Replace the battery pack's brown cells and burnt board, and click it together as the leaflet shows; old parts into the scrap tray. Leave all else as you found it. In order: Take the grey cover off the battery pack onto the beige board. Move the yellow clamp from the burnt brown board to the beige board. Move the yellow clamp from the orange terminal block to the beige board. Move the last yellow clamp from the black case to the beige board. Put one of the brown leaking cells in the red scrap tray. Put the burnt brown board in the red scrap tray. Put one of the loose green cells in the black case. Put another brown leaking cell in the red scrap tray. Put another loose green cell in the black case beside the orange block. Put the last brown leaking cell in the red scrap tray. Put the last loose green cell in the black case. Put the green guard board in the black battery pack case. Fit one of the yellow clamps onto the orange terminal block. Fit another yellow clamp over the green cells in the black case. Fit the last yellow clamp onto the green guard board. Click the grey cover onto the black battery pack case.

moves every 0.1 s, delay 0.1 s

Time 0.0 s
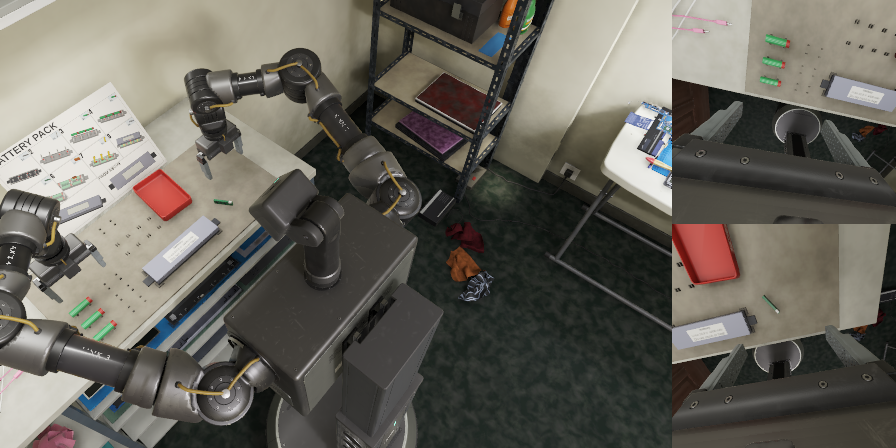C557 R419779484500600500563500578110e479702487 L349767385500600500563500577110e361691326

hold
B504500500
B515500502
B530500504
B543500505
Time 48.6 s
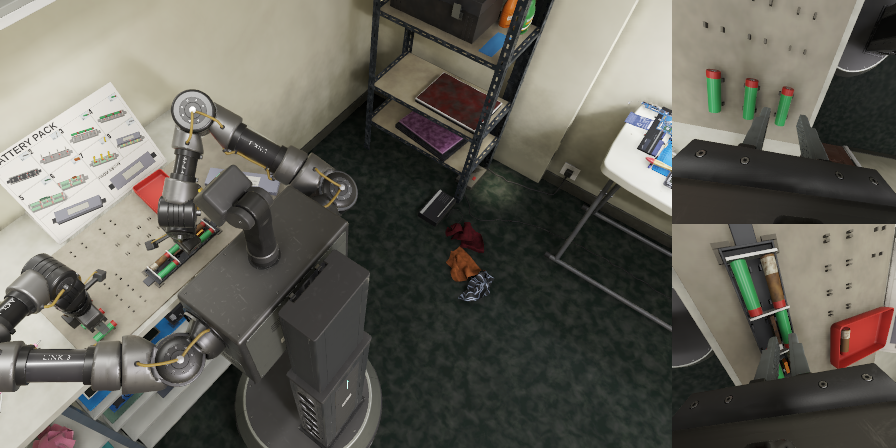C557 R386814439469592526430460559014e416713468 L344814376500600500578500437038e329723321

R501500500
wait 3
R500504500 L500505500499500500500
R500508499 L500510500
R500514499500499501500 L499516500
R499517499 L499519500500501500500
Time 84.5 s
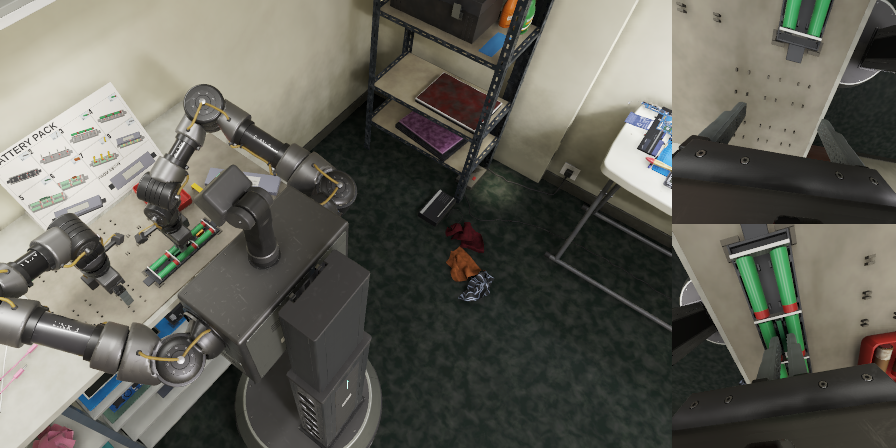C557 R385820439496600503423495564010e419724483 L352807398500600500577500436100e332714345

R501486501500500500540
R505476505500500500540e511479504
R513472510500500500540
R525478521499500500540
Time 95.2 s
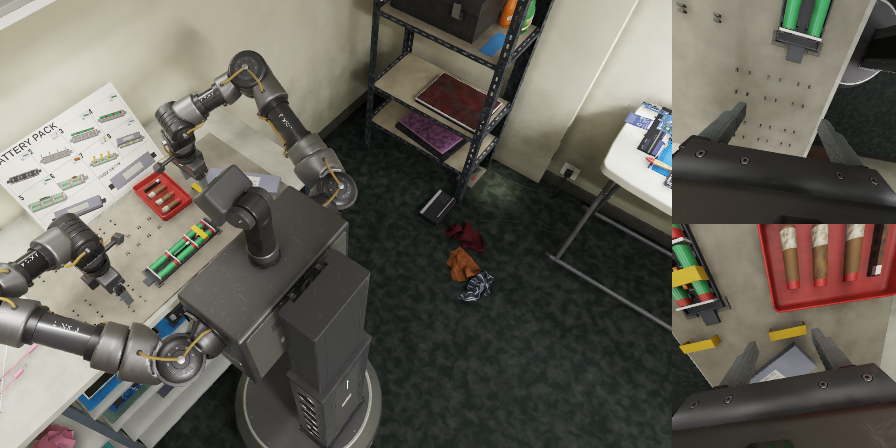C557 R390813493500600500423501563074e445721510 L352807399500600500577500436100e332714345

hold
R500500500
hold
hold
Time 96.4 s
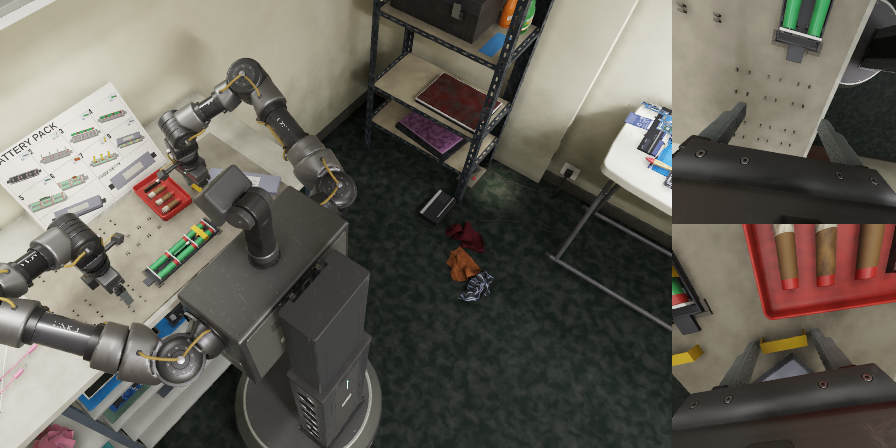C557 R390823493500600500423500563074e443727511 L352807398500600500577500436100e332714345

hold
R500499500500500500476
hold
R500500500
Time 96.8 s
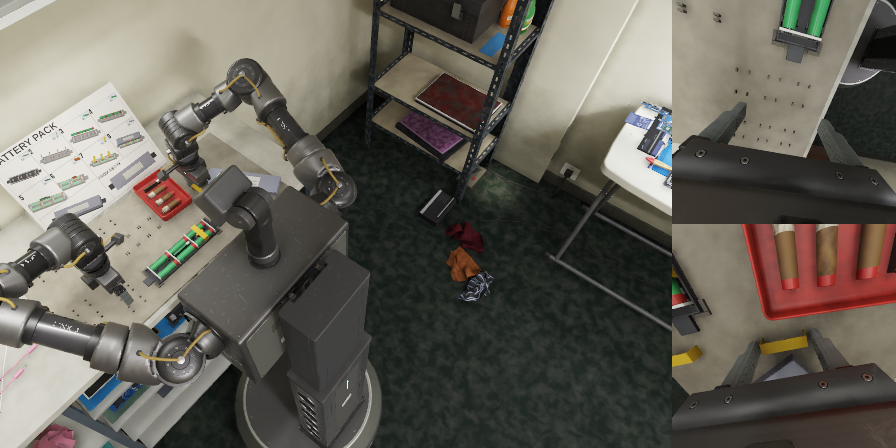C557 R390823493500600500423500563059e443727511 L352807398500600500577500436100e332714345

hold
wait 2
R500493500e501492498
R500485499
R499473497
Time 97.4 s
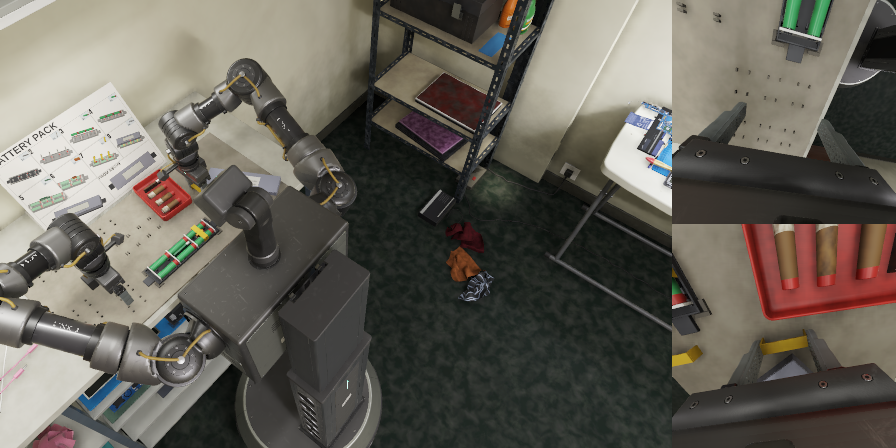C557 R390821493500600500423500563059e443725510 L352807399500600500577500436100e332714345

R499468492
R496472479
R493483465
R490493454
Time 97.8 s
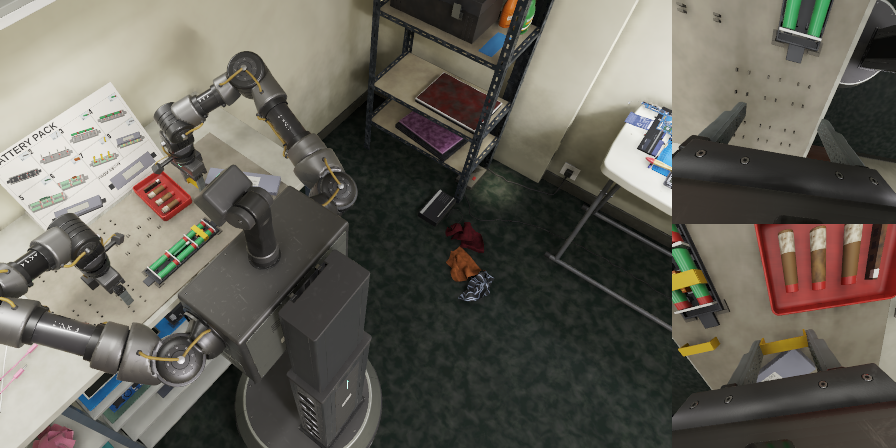C557 R389811488500600500423500563059e442719506 L352806399500600500577500436100e332714345

R488498448e475496475
R488500444
R488500445
R489500445
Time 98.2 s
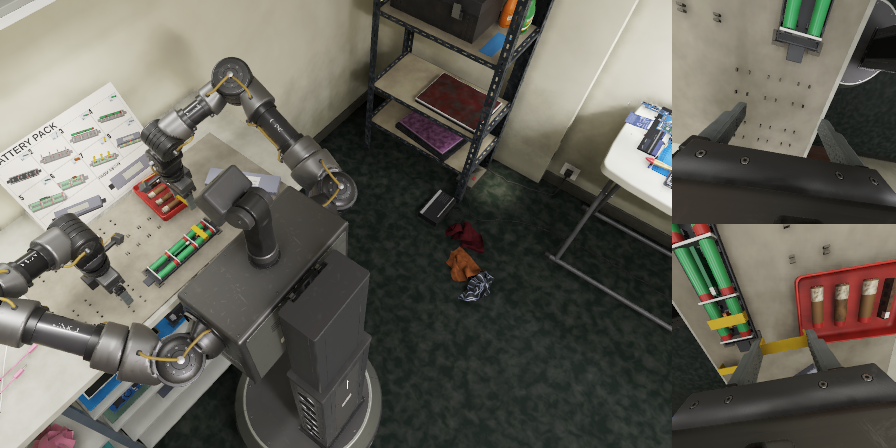C557 R384810468500600501423500563059e431718496 L352807398500600500577500436100e332714345

R489500445
R488500445e474500463
R488500446
R488499446
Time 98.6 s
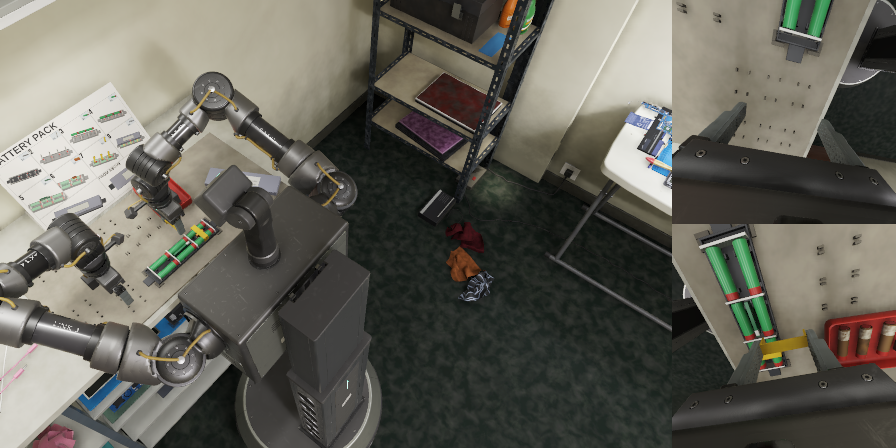C557 R379810446500600500423500563059e421718482 L352806399500600500577500436100e332714345

R489501449
R491505458
R494510471
R497514485
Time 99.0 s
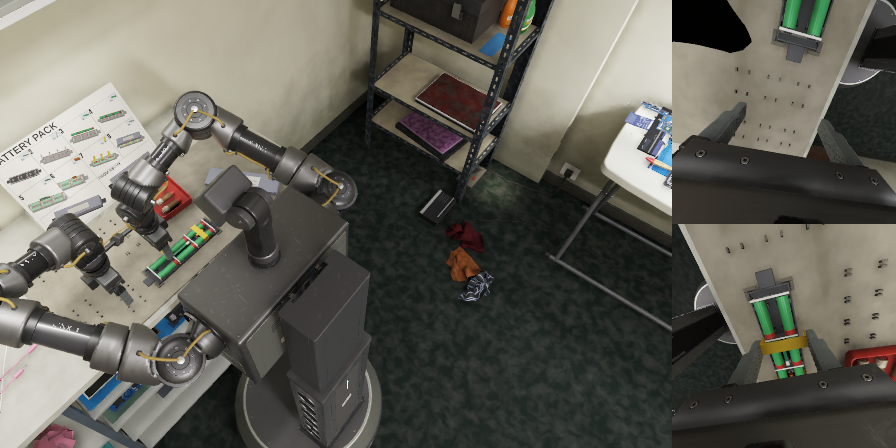C557 R375810429501600501423500563059e415720471 L352807398500600500577500436100e332714345

R499515495
R500510500
hold
R500501500
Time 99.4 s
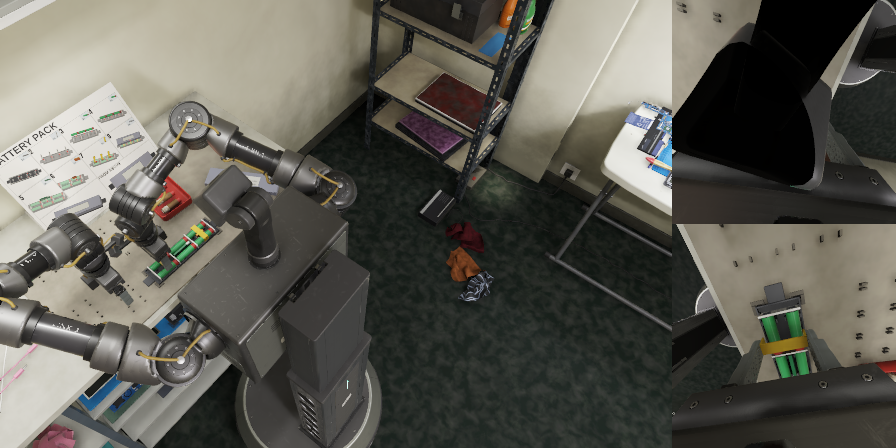C557 R374815425500600500423500563059e412724468 L352807398500600500577500436100e332714345

hold
hold
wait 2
R501504500
R501509501
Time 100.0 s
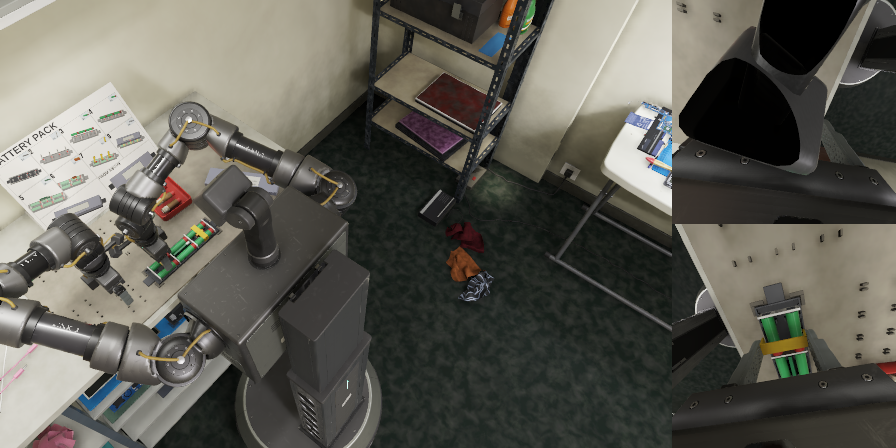C557 R374816425500600500423500563059e412724468 L352807398500600500577500436100e332714345

R501513501
R500514500e497506497
R500514500
R500512500
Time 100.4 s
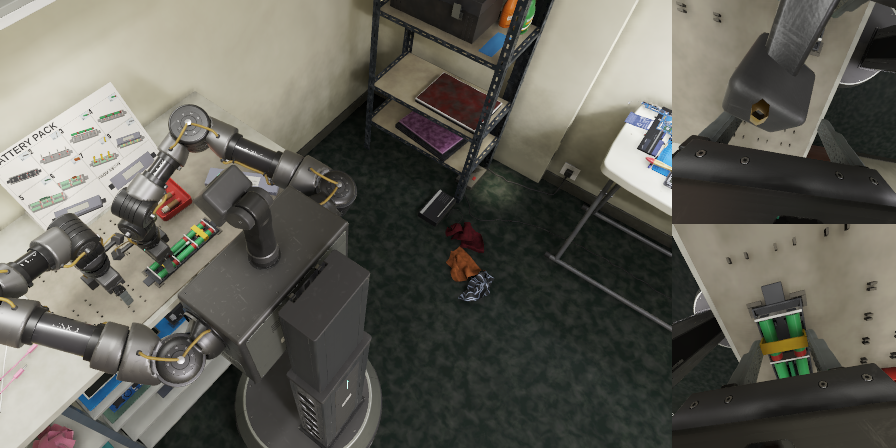C557 R374821426500600500423500563059e411727468 L352807399500600500577500436100e332714345

R500507500
hold
hold
R501503500
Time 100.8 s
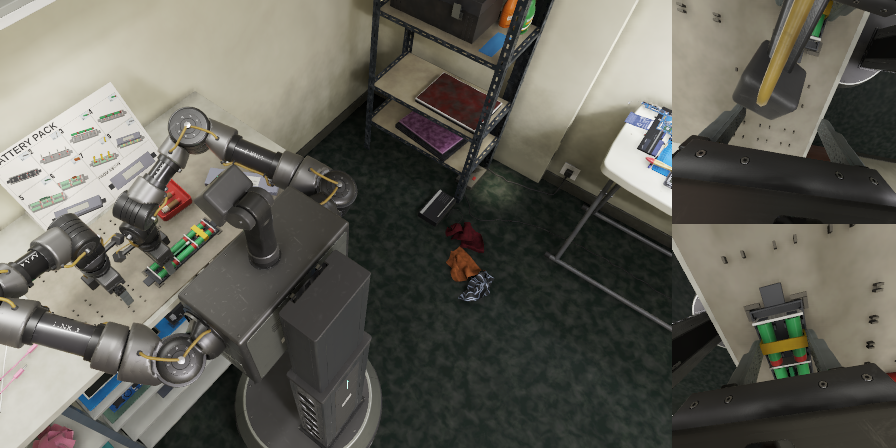C557 R374822425500600500423500563059e411728468 L352806398500600500577501436100e332714345

R501501500
R501499500
R500497500
hold
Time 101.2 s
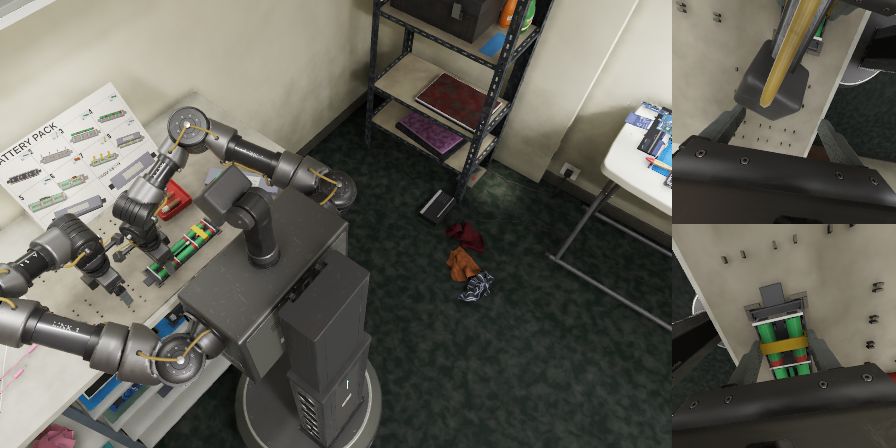C557 R374822425500600500423500563059e411728468 L352807398500600500577500436100e332714345

hold
R501498500
hold
hold
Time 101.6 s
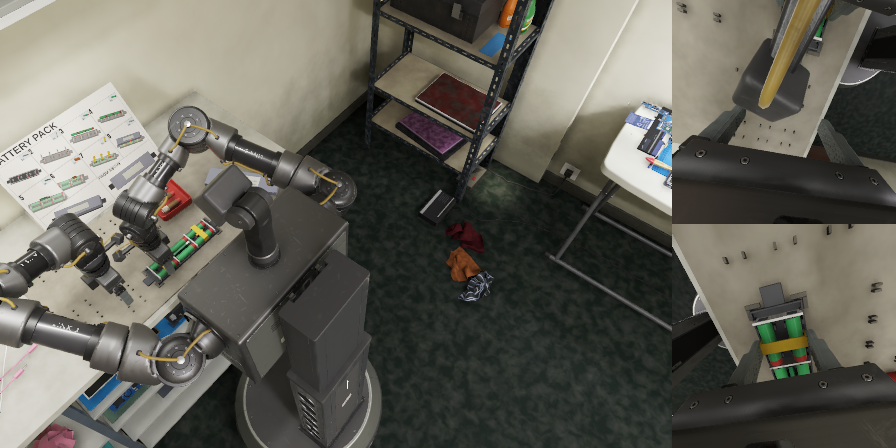C557 R374822425500600500423500563059e411727468 L352807398500600500577500436100e332714345

R501501501
R501503501501500500514
R500503500501500500510
hold
R500501500500500500500
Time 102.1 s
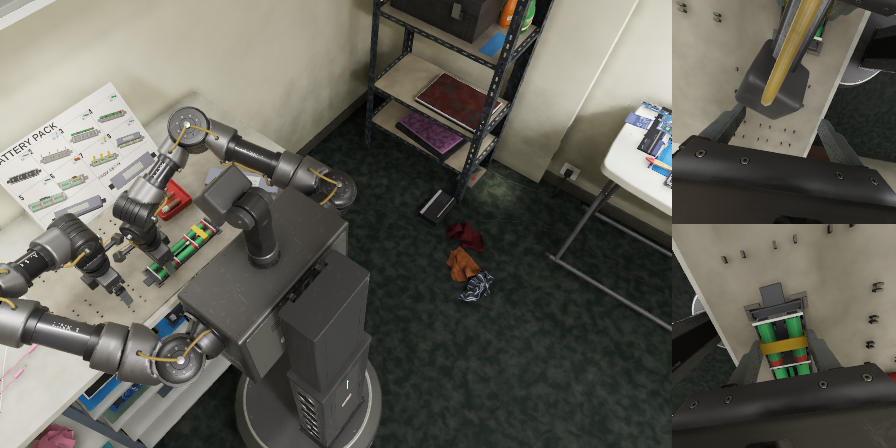C557 R374822425500600501423500563066e411728468 L352806398500600500577501436100e332714345

hold
hold
R501492500
R501484501500500500505
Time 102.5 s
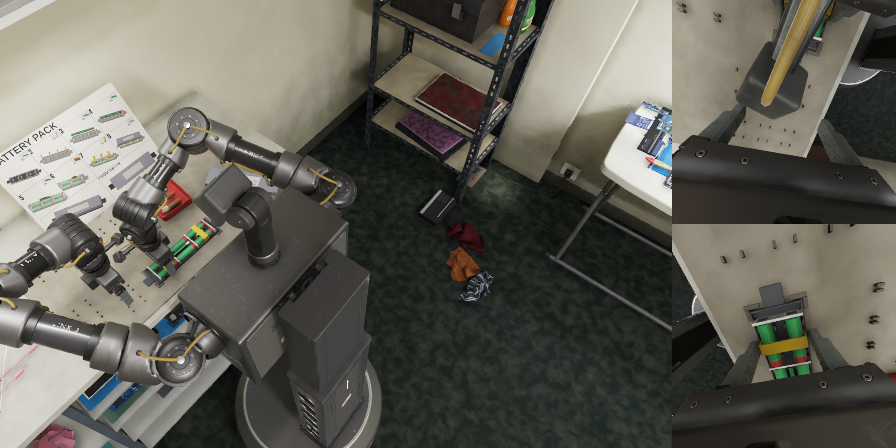C557 R374822425500600500423500563069e411727468 L352807398500600500577500436100e332714345

R504473504
R509468508
R520474519
R531486529
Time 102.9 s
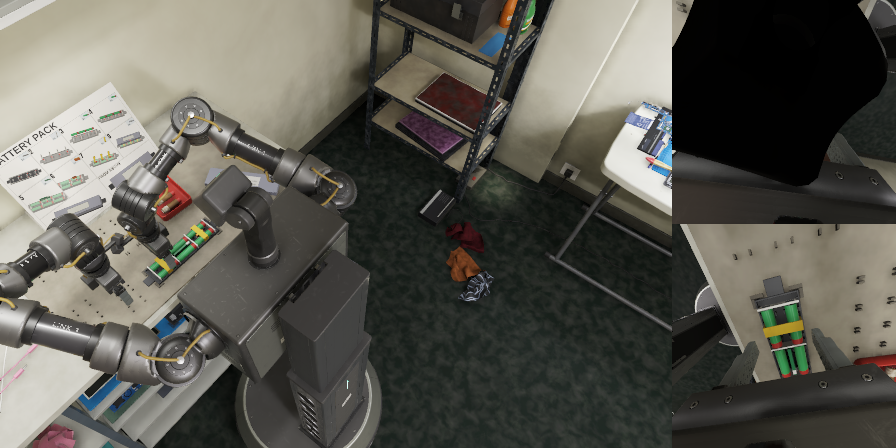C557 R378811429500600501423500563074e415720473 L352807398500600500577500436100e332714345

R539496537e526491543
R542499540e529492544
R544500541
R545499541
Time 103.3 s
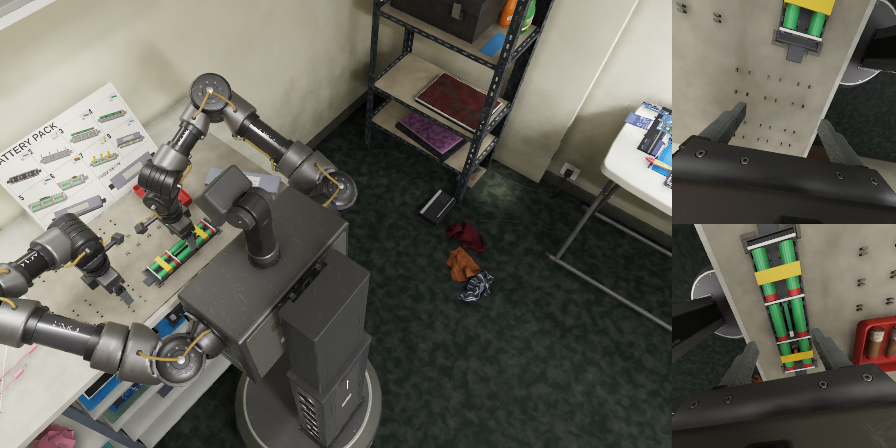C557 R394810443500600500423500563074e426717490 L352806399500600500577500436100e332714345

R544500541
R543501540
R541504539500499499500e540501537
R538507535e538503533
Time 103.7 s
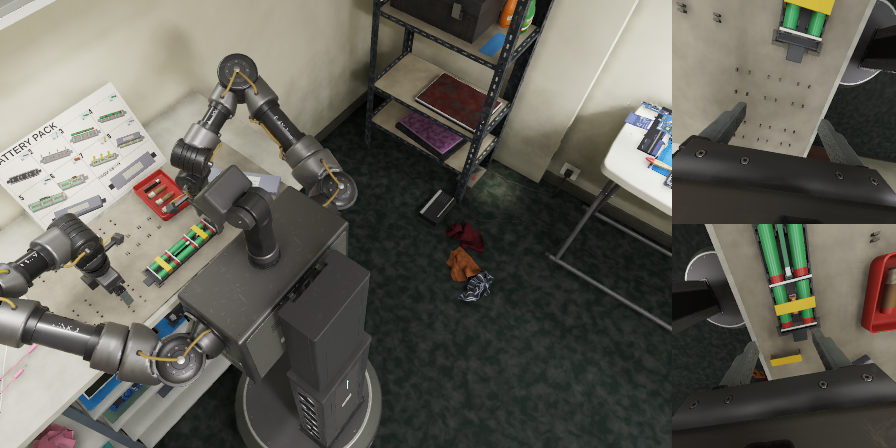C557 R411810459500600500422500563074e442717506 L352807398500600500577500436100e332714345

R528510525e527506524
R517511515500500500500
R507508506
R502504502
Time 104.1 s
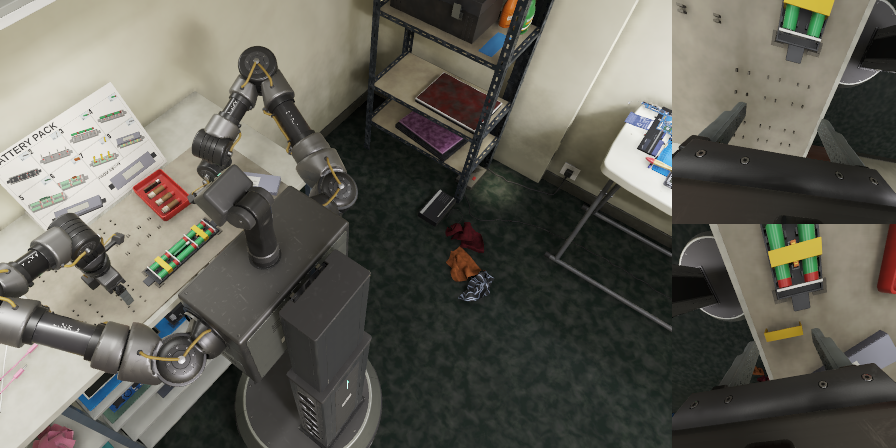C557 R419814466500600500422500563074e449719512 L352806399500600500577500436100e332714345

hold
hold
hold
R500504499
R500509499500501500500
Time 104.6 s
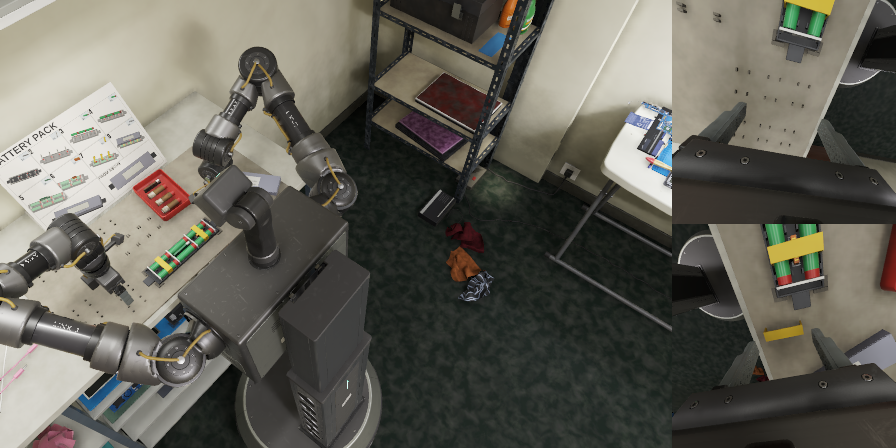C557 R419814466500600500422500563074e449721513 L352806398500600500577500436100e332714345

R500515499
R500517500
R500516500
R500513500
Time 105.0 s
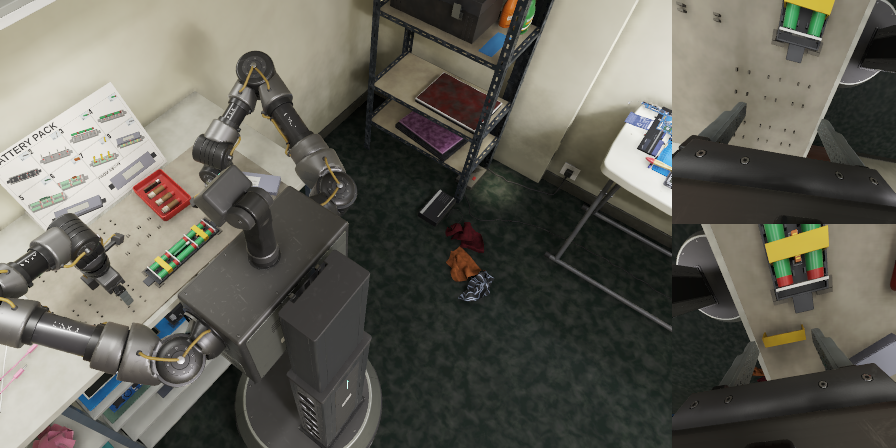C557 R419819466500600500423500563074e448724513 L352807398500600500577500436100e332714345

hold
hold
R500500499
R500500500500500500476
R500500500
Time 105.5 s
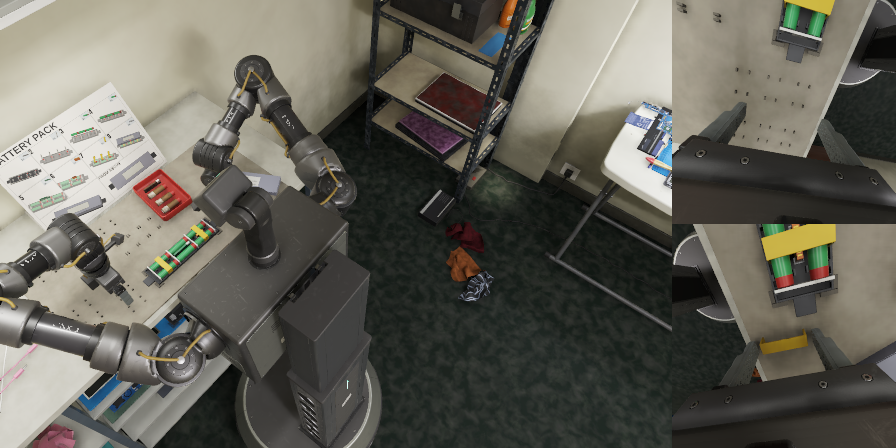C557 R419823466500600500423500563074e446727513 L352807398500600500577500436100e332714345

hold
hold
hold
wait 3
R500492500
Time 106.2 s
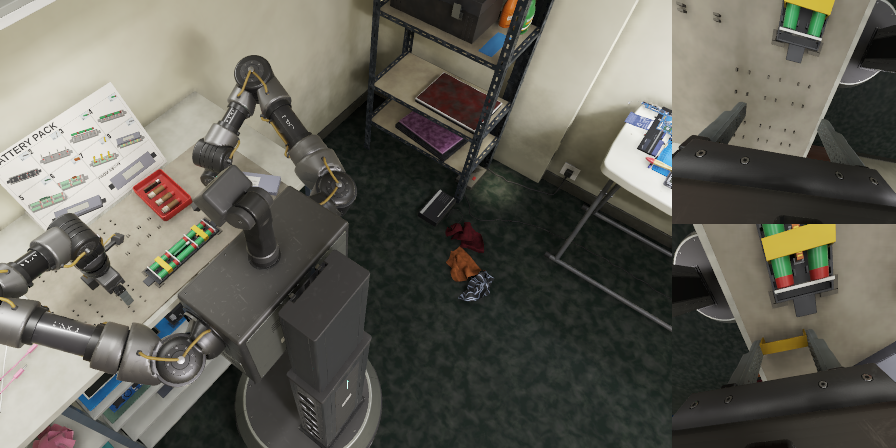C557 R419823466500600500423500563059e446727513 L352807398500600500577500436100e332714345

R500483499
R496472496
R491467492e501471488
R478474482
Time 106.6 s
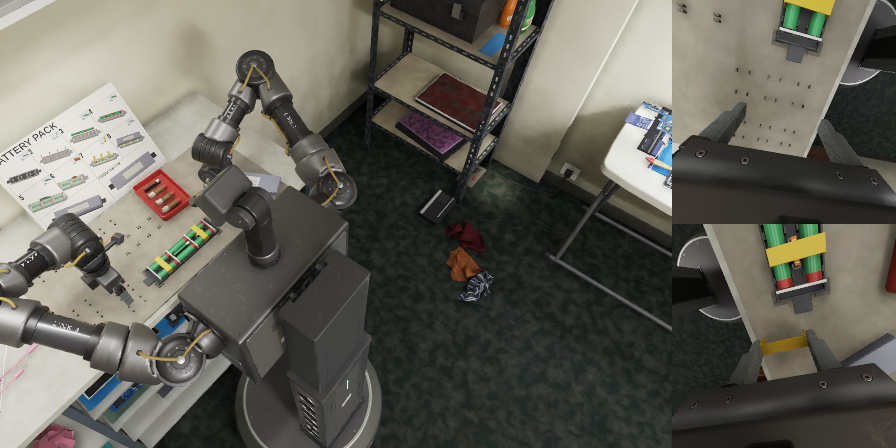C557 R417814465500600500423500563059e448720511 L352806399500600500577500436100e332714345

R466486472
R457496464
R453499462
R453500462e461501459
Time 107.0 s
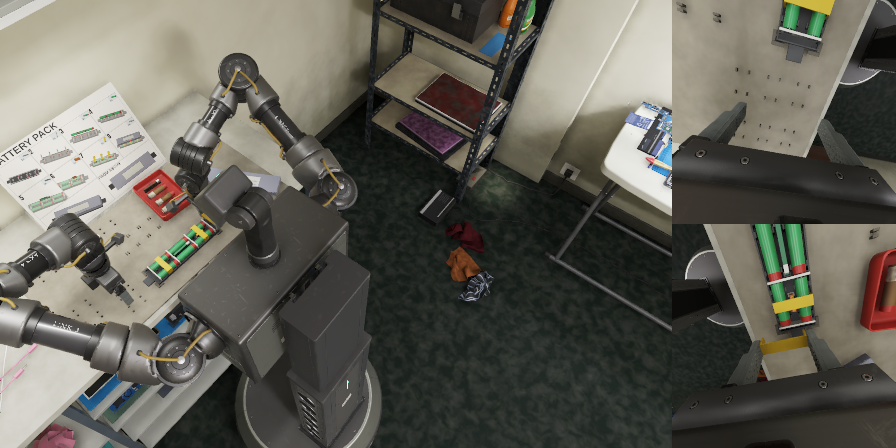C557 R402810453501600500423500563060e434717499 L352807398500600500577500436100e332714345

R456501463e465501458
R463504469
R472508476
R484513487
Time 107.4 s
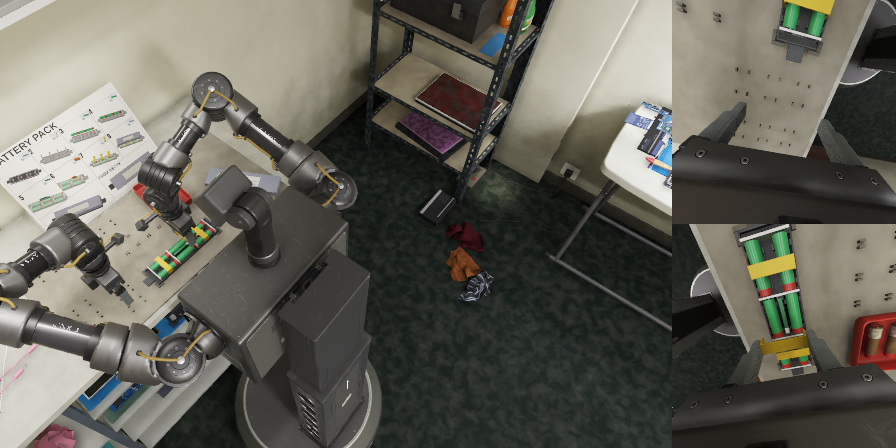C557 R387811440501600500423500563059e422719485 L352807398500600500577501436100e332714345

R493516495
R499512500
hold
hold
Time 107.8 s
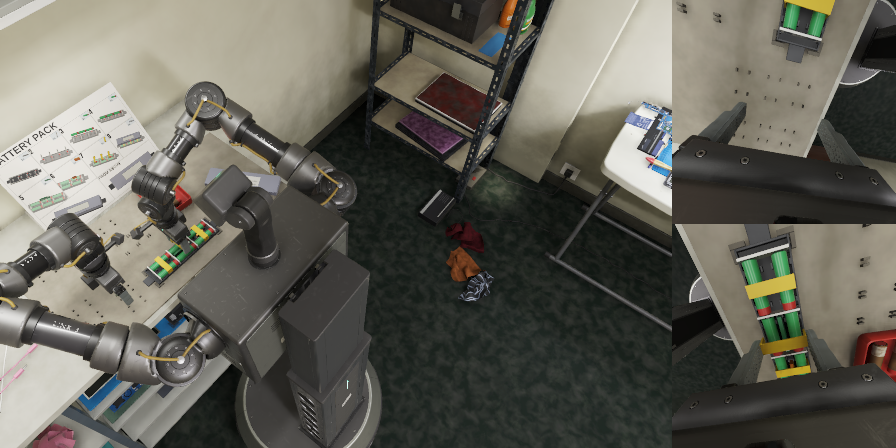C557 R385816439500600500423500563059e420722483 L352807399500600500577500436100e332714345

hold
hold
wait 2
R501504500
R501509500
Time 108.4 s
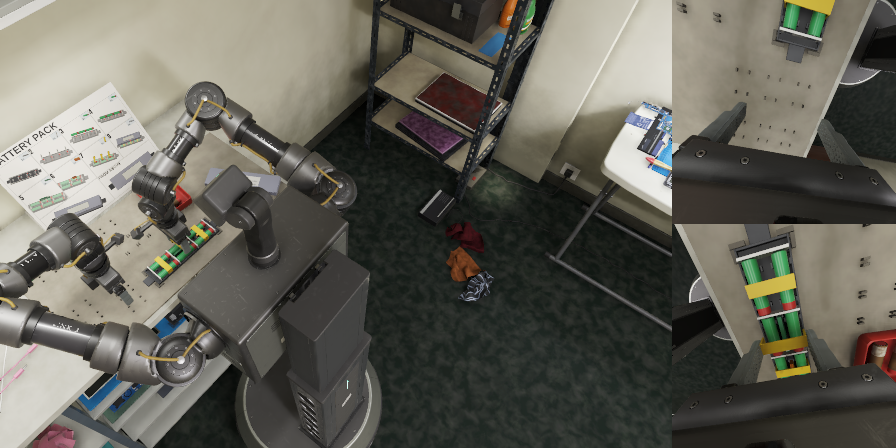C557 R385816439500600500423500563059e420723483 L352807398500600500577500436100e332714345

R501514500
R500514500
R500514500
R500512500
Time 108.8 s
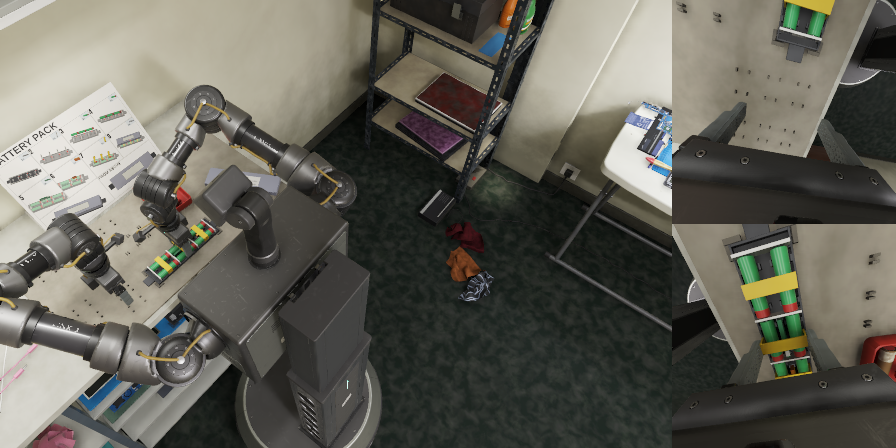C557 R385821439500600500423500563059e418727484 L352807398500600500577500436100e332714345

R500507500
hold
hold
hold
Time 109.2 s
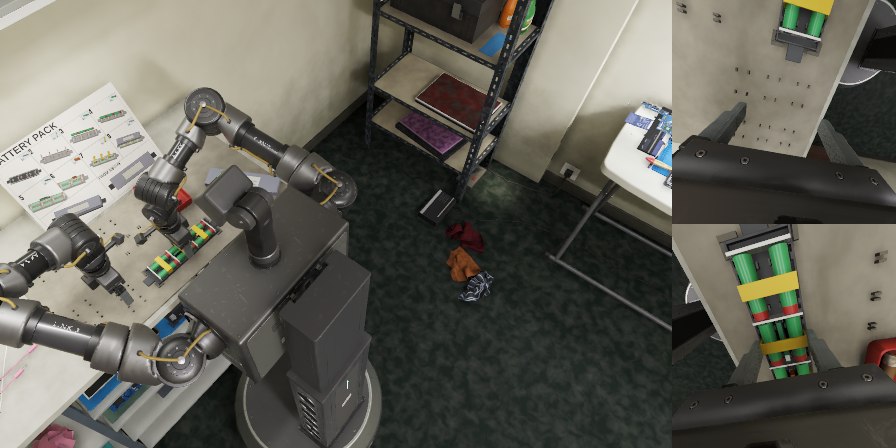C557 R385822439500600500423500563059e418727484 L352807398500600500577501436100e332714345

R500503500
R500501500
R501499500
R501498500
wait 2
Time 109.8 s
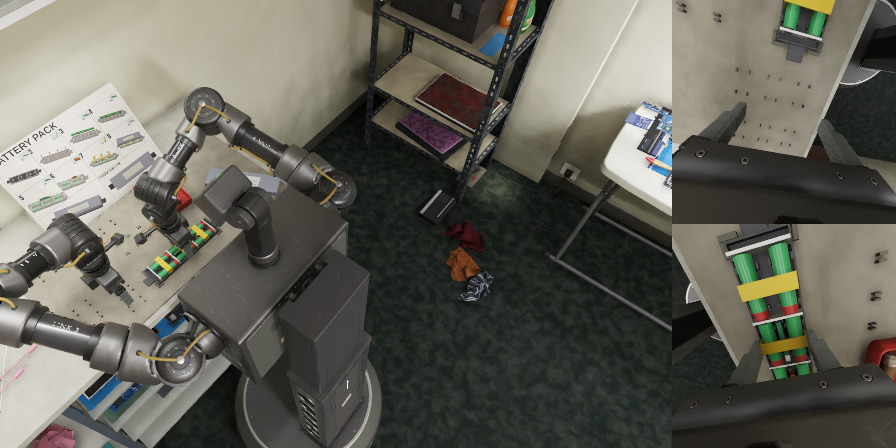C557 R385822439500600500423500563059e418727484 L352807398500600500577500436100e332714345

R500497500
hold
hold
hold
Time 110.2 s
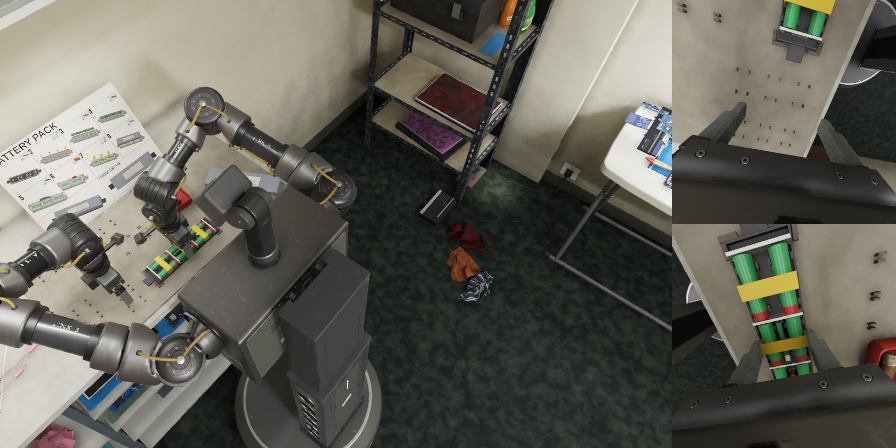C557 R385822439500600500423500563059e418727484 L352806398500600500577500436100e332714345

R501501500
R501503500500500500514
R501503500500500500510
hold
hold
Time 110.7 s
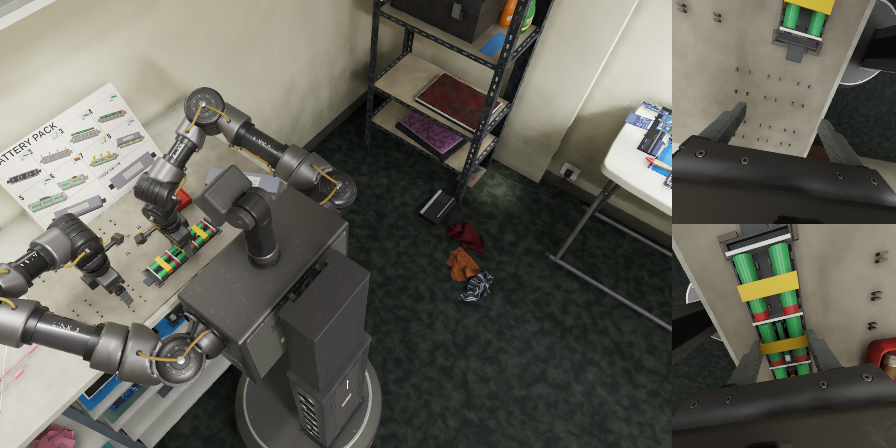C557 R385822439500600500423500563069e418728484 L352806398500600500577501436100e332714345

R500500500
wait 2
R500493500
R500485501
R501475503500501500500e508479501
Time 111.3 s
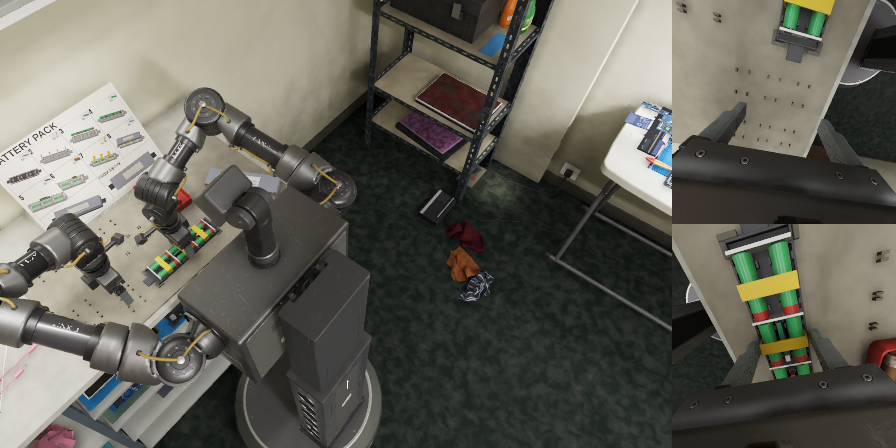C557 R385821439500600500423500563069e419726484 L352807398500600500577500436100e332714345

R504470506500503500515
R510474515500508500500
R516483526500513500500
R521493536500517500500
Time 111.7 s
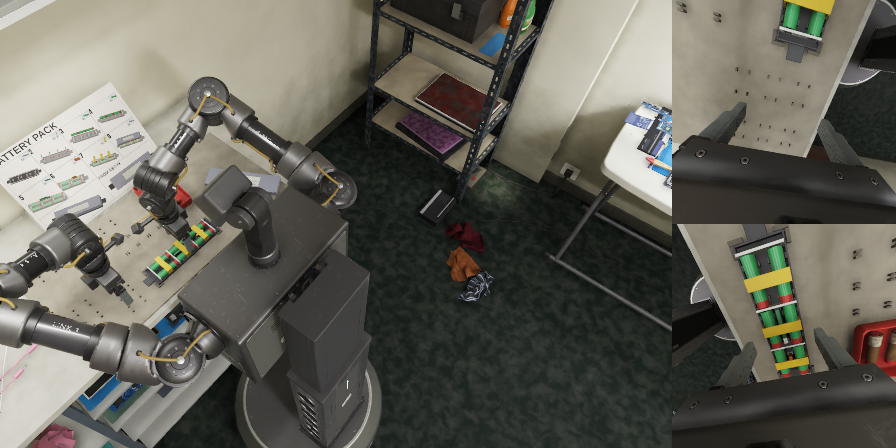C557 R388811443500600500427500569084e425719489 L352807398500600500577501436100e332714345

R523498540500519500500
R524500541500520500500
R524500541500520500500e532500532
R525500541500520499500e534499531
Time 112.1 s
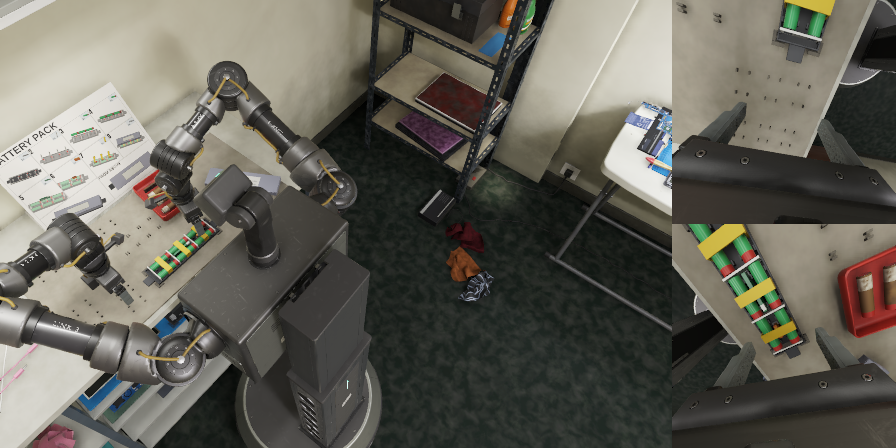C557 R397810458499600500447500585084e437719503 L352807399500600500577500436100e332714345

R525500541500519499500e535498528
R524499542500520500500e537492524
R524500541500520500500e538492521
R524499541500520500500e538497521
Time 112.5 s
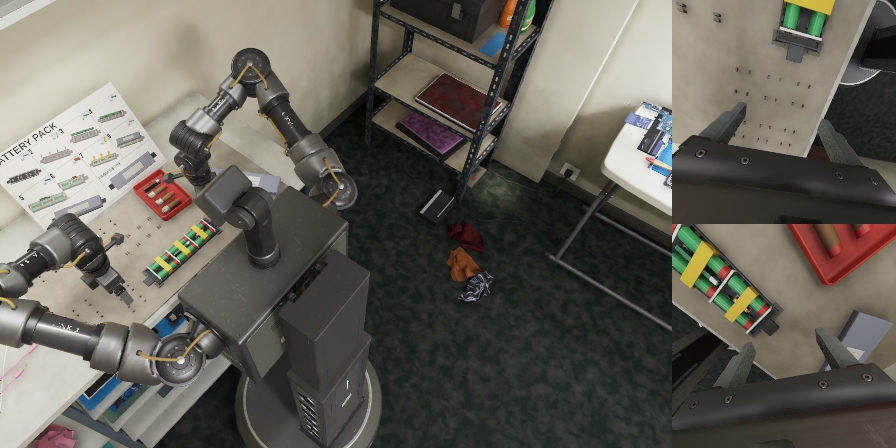C557 R405810472500600500468500595084e448718511 L352807398500600500577500436100e332714345

R525500541500520499500e538503522
R524499542500520500500e539504520
R524501541500519500500e539505518
R522504538501517500500
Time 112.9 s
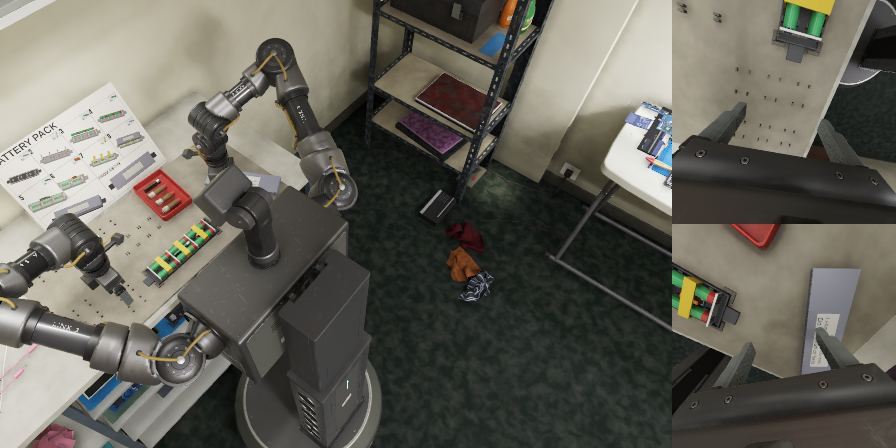C557 R416810490500600500499500600084e467718521 L352807398500600500577500436100e332714345

R520507533501514499500
R514511523500509500500
R509511515500505500500
R504508507
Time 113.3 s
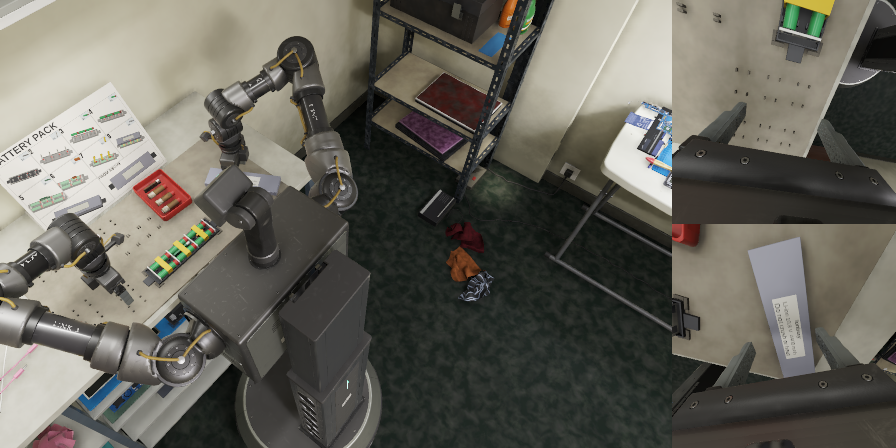C557 R423813502500600500515500599084e476722525 L352806398500600500577500436100e332714345

hold
hold
hold
hold
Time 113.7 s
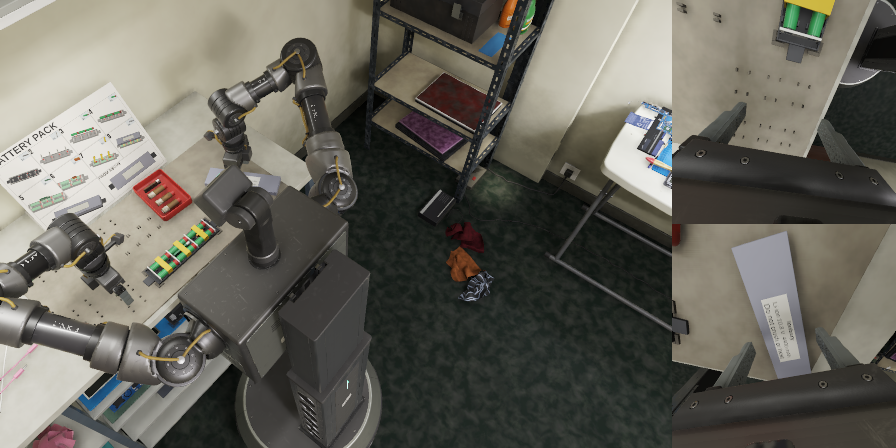C557 R424814503500600500516500599084e476723525 L352807398500600500577500436100e332714345

R499506500
R499512499
R499518499
R499520499
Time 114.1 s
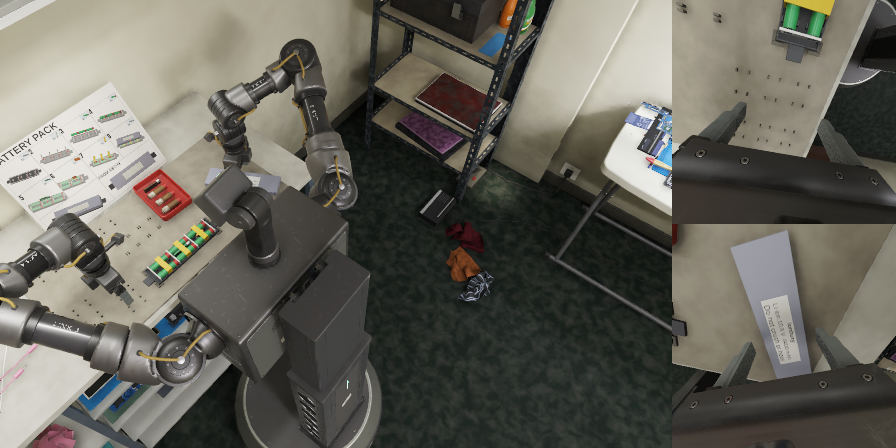C557 R424817503500600500516500599084e475726525 L352806398500600500577500436100e332714345

R500519500
R501515500
R501508500
hold
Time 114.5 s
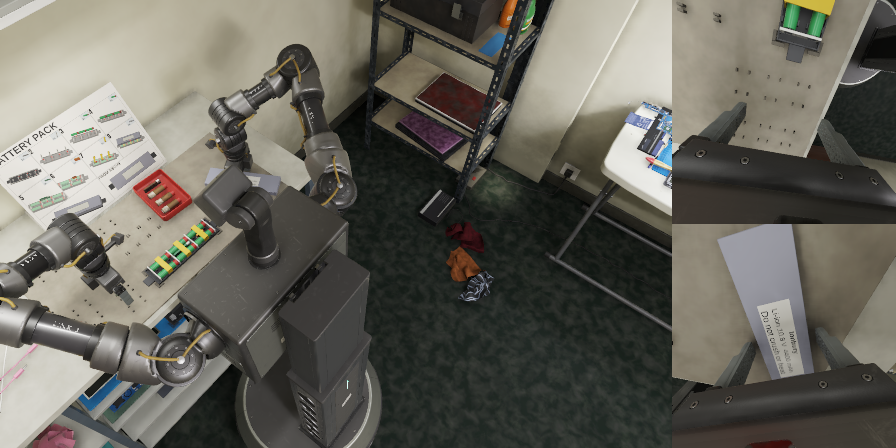C557 R424824503500600500516500599084e474730526 L352807398500600500577500436100e332714345

hold
R500500500500499500471
hold
R500500500500500500500
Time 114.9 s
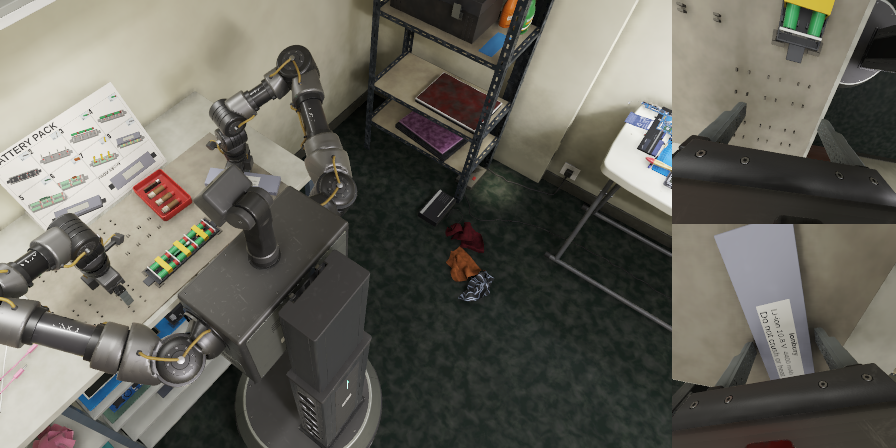C557 R423824503500600500515500599067e474730526 L352807398500600500577500436100e332714345

hold
hold
hold
R500492500
R499483499e502486497
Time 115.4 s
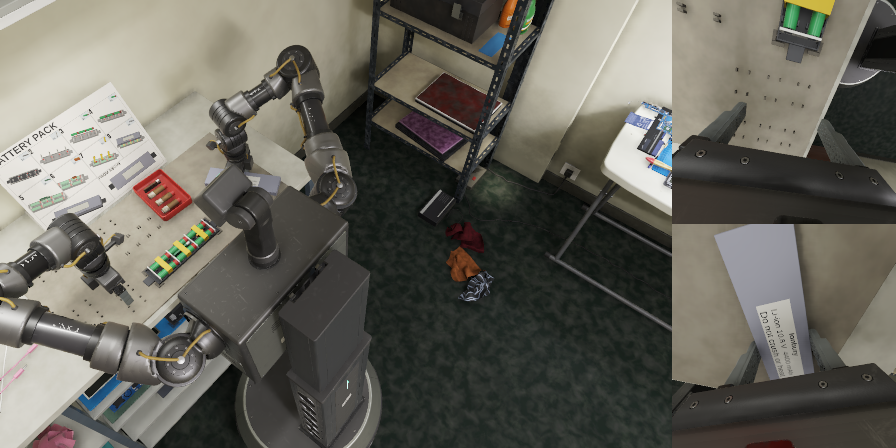C557 R423824503500600500516500599065e474730526 L352807398500600500577500436100e332714345

R498470498500499500500e503478494
R497465493500497500500e502475492
R491470483500492500500
R485481472500487499500
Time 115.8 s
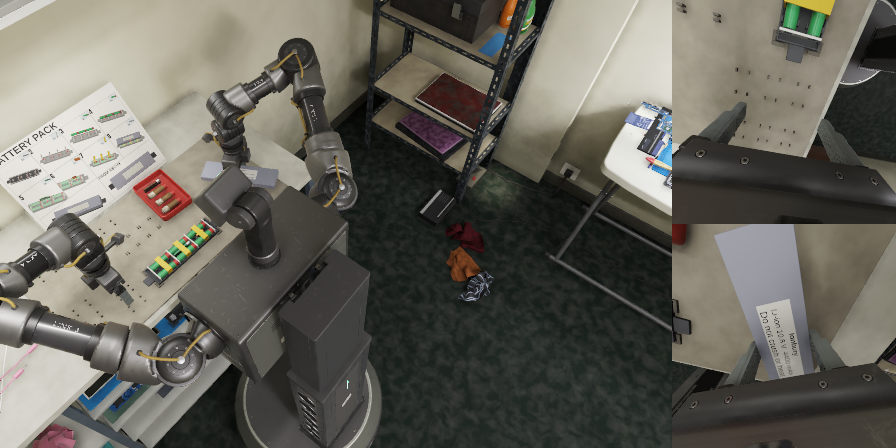C557 R422812500499600500512500599065e474721523 L352807398500600500577500436100e332714345

R478491463500483499500
R474497457500480500500
R473500454499479500500
R474500453499479500500e457494475
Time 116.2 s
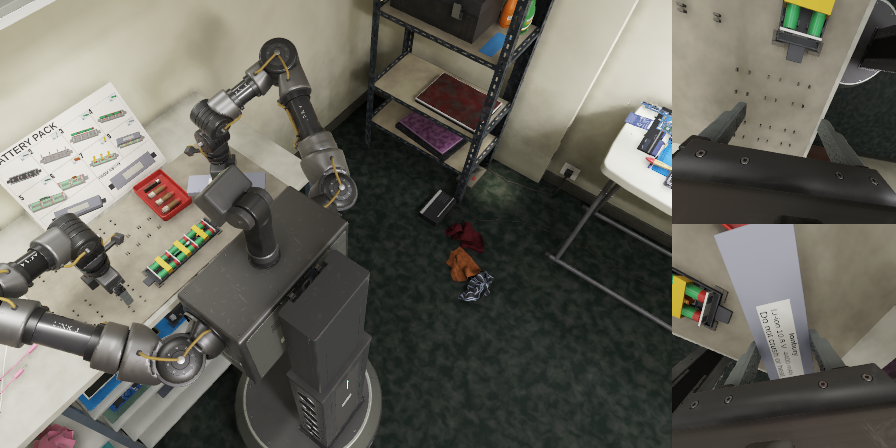C557 R412810484500600500486500599065e459718517 L352807398500600500577500436100e332714345

R474500454500479500500e457493472
R474500454500478500500e459494470
R473500454500478500500e460497469
R473500454500479501500e463498468
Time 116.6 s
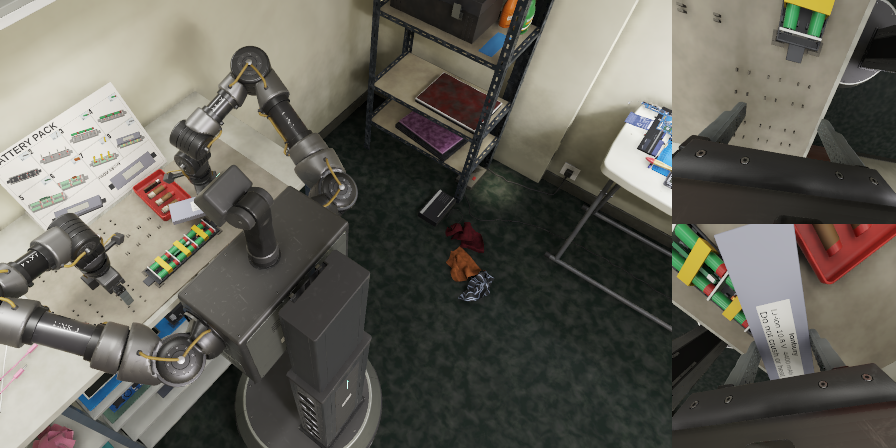C557 R402810467501600500458500591065e442716505 L352807398500600500577500436100e332714345

R474500454500479501500e464498465
R474500454499479500500e467499464
R474499456499480500500e470499463
R476500459500481500500
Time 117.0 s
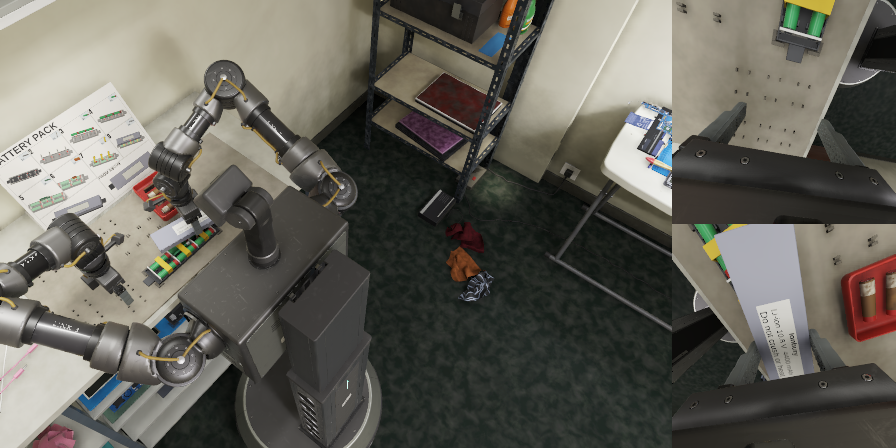C557 R391810449501600500434501575065e428715491 L352807398500600500577500436100e332714345

R481505467500484501500
R487511477500489501500
R494516489
R498517496500498500500
